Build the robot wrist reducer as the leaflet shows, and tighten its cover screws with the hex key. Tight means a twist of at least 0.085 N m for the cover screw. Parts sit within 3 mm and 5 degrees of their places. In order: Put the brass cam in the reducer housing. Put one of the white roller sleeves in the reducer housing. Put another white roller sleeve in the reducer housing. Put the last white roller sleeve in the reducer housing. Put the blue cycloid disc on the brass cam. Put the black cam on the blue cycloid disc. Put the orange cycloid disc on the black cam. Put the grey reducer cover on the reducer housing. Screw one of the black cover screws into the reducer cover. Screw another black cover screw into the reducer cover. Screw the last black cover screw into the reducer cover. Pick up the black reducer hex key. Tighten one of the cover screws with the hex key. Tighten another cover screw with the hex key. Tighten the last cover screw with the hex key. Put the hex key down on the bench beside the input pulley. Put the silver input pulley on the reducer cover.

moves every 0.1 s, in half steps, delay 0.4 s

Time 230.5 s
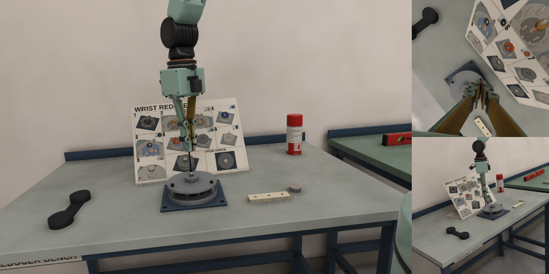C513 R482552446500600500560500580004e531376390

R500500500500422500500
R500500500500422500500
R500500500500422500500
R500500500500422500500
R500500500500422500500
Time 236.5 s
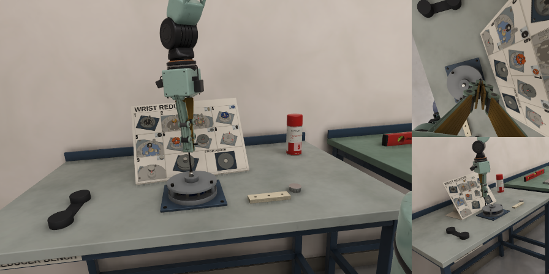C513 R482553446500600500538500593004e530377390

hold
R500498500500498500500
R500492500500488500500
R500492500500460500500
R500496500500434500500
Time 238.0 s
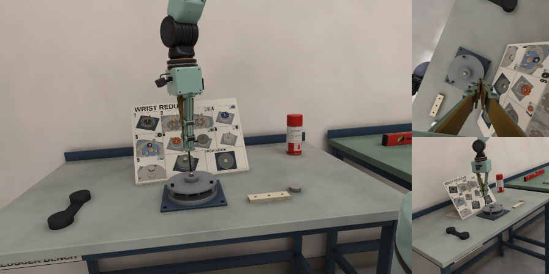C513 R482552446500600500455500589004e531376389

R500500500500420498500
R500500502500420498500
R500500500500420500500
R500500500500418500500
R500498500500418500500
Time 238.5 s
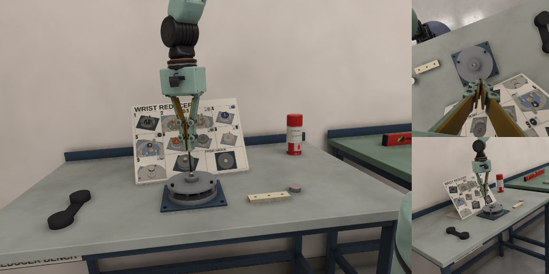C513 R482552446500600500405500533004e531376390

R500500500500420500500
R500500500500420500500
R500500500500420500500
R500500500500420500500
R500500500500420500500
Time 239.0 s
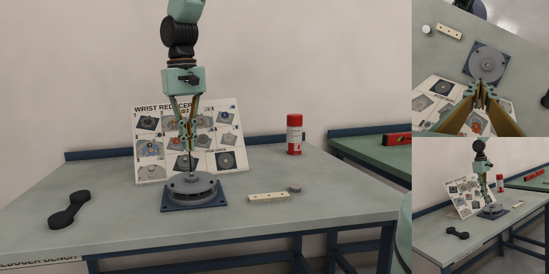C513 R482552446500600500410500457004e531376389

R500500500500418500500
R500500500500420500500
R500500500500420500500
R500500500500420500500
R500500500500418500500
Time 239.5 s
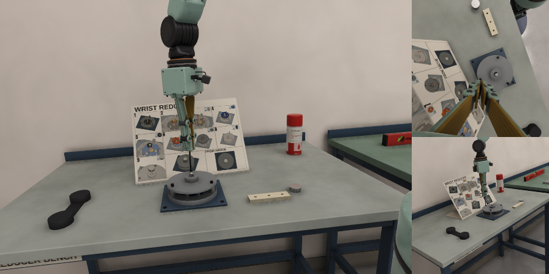C513 R482552446500600500466500406004e531376390

R500500500500420500500
R500500500500420500500
R502500500500420500500
R500500500500418500500
R500500500500418500500
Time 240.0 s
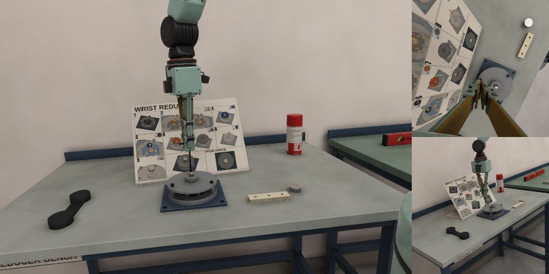C513 R482552446500600500541500409004e531376390

R500500500500420500500
R500500500500426500500
R500504500500454500500
R500508500500484500500
hold
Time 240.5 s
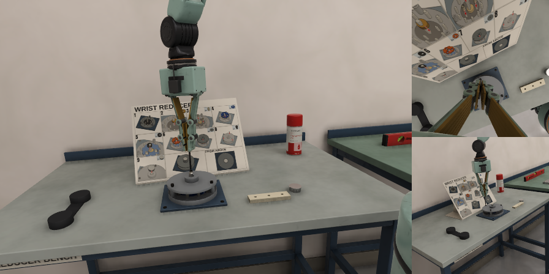C513 R482552446500600500593500464004e531376390

R500502500
R500502500502500500500
hold
hold
R500502502500530500500
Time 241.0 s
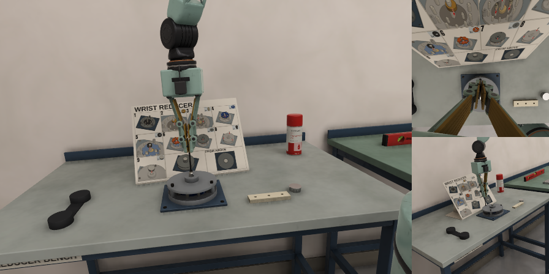C513 R482553446500600500600500492004e530377390

R500504502500562500500
R500504500500574500500
R500504500502576500500
R500504500502576500500
R500504500500576500500
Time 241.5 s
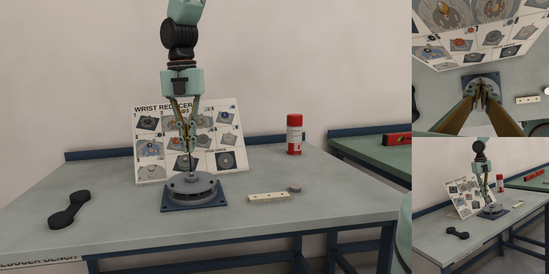C513 R482553446500600500597500477004e530377390

R500504500500576502500
R500504500500574502500
R500504500500574500500
R498504502500576500500
R500504502500576500500
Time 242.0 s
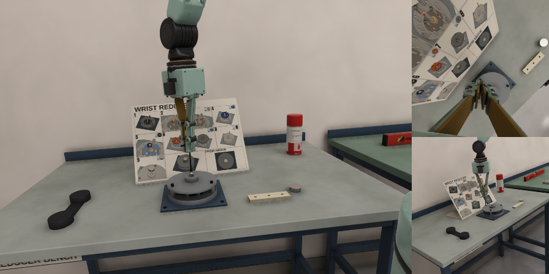C513 R482553446500600500558500419004e530377390

R500504500500570502500
R500504500500544502500
hold
hold
hold
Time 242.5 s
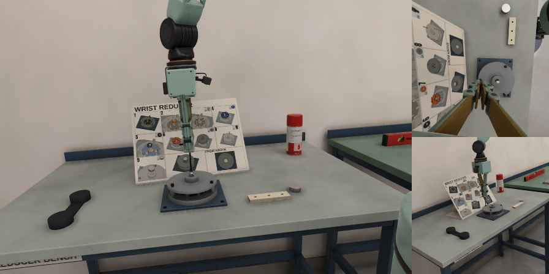C513 R482553446500600500492500400004e530377390

hold
R500504500500528500500
R500504500500556500500
R500504500500566500500
R500504500500562500500
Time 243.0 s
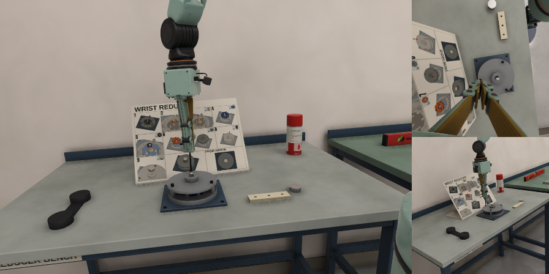C513 R482553446500600500479500402004e530377390

R500504502500538500500
hold
R500504500500502500500
hold
R500504500
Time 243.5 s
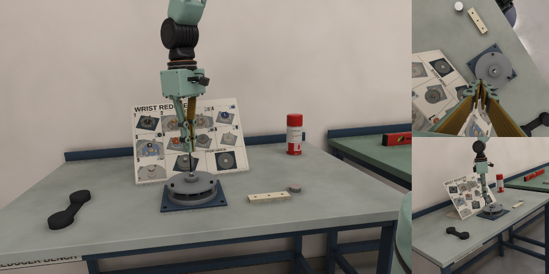C513 R482553446500600500437500423004e530376390

hold
R500504502500504500500
R500504500500528500500
R500504500502554500500
R500504500502564500500
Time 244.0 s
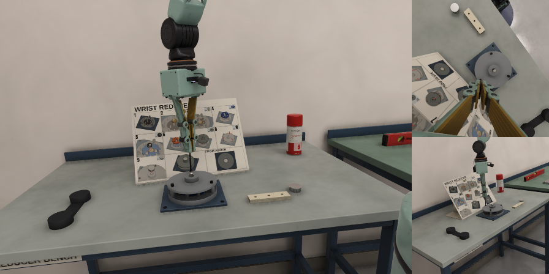C513 R482553446500600500435500424004e530376390

R500504500500562500500
R500504502500538500500
R500502502500514500500
hold
hold
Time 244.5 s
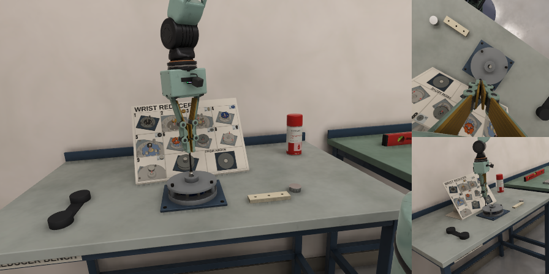C513 R482553446500600501411500454004e530376390

hold
R500500500500528500500
R498500500500556500500
R500500500500564500500
R500500500502560500500
R500500500502538500500
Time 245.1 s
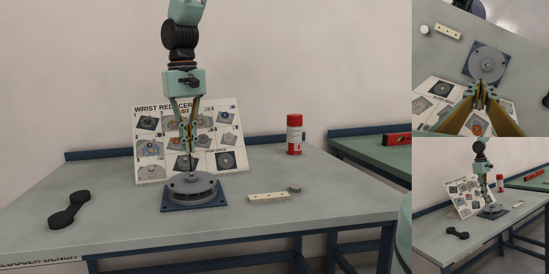C513 R482554446500600500406500465004e530377391

hold
hold
hold
hold
R500500500500522502500
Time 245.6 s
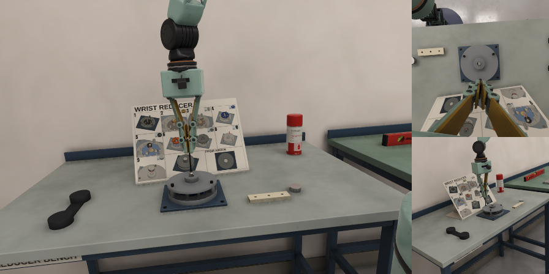C513 R482554446500600500401500513004e530377390

R500500500500542502500
R500500500500532500500
hold
hold
hold
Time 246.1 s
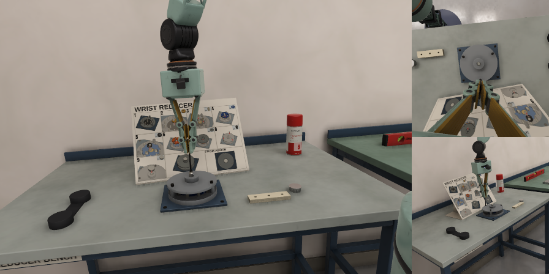C513 R482554446500600500402500519004e530377390

R500500500502486502500
R498498500502472502500
R500490500500478500500
R498480500498490500500
R500478500500484500500
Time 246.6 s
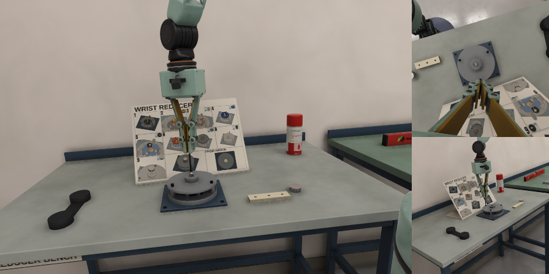C513 R482554446500600500405500532004e530377391

R500482498500468500500
R498488492500452500500
R497490490500440498500
R495492486500432498500
R493492484498428498500
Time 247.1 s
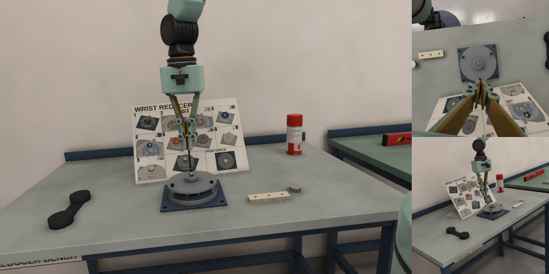C513 R482550446500600501401499514004e531375389

R493494484498428500500
R493496484498428500500
R493498482500428500500
R491498479500428500500
R491498477500428500500
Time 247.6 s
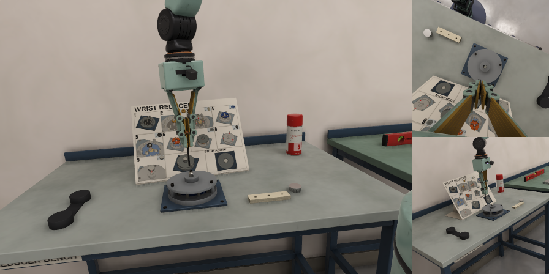C513 R481548443500600500409500458004e532373386

R491500477498426500500
R493500478498426500500
R493500480498428500500
R491500477498428502500
R491502477498428502500
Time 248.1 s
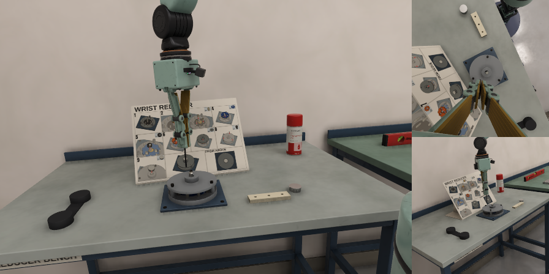C513 R479547438500600501458501409004e531372382

R491502477500428500500
R491502477500428500500
R493502478500426500500
R493504480498426500500
R491504479498428502500
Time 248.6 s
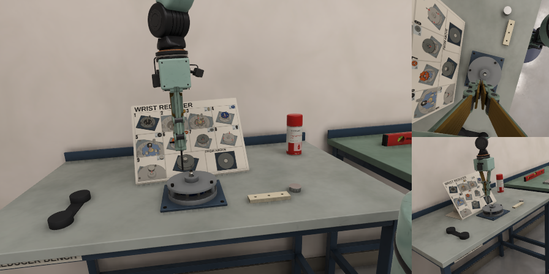C513 R477547432500600500526500403004e530371379

R491504479498428502500
R493504482500428500500
R493504482500428500500
R495504482500428500500
R495504482500428500500
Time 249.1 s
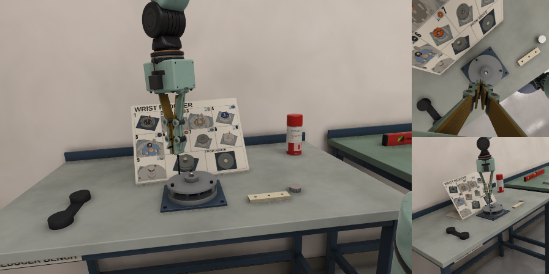C513 R475548426500600500582500443004e528371377

R495504486500434502500
R495504488498442500500
R497504490498454500500
R496504492500464500500
R496502494500474500500
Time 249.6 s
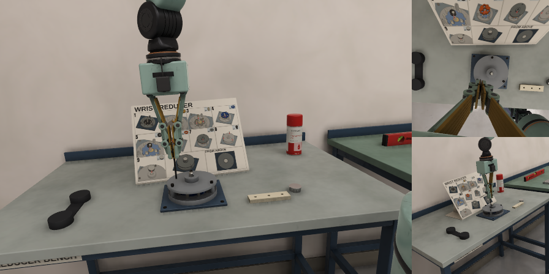C513 R473549421500600500600500508004e527370374

R496502494500484500500
hold
hold
hold
hold
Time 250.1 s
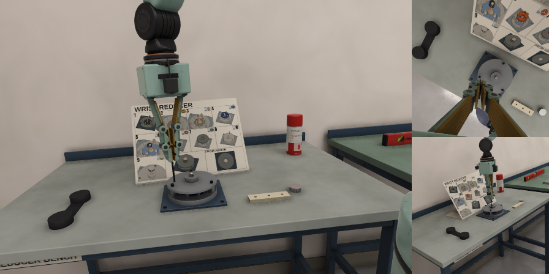C513 R472550418500600500588500548004e525370373

hold
R500500500500498500500
hold
hold
R493502510
R487504517
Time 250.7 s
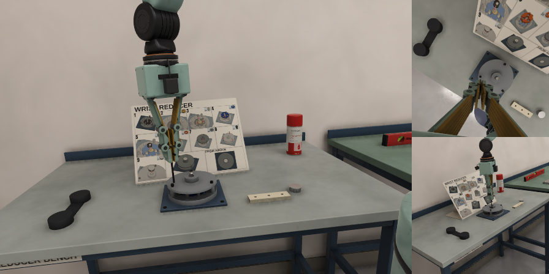C513 R472550418500600500586500550004e525371373

R489506513
R498506504
R500506500
R500506500502506502500
R500506500500534500500
